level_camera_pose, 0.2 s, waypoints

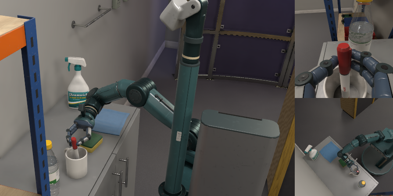R -207 746 1000, -22 31 -92, -97 0 24, 13, tips 0 -13 121, 10 14 122, -10 14 123. Camera 1695, 3 48 88, 100 -7 0
R448686500478531408403500524013t500500500i500500500m500500500

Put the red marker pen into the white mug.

R448691500478531408403500524000t500512495i500491497m500491497
